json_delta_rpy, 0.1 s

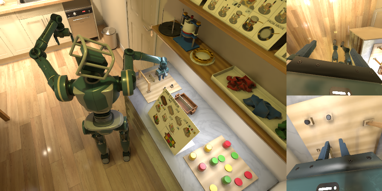R 332 -536 103, 0 -1 -100, -38 92 -1, 30. L 530 262 418, 0 0 -100, 0 -100 0, 110. Base. Camera -757 -210 1274, 61 -9 -79, -13 -99 1

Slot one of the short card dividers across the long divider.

{"right": {"position": {"x": 20.0, "y": 13.6, "z": 1.0}, "rotation": {"roll": -0.1, "pitch": -0.2, "yaw": -0.5}}}
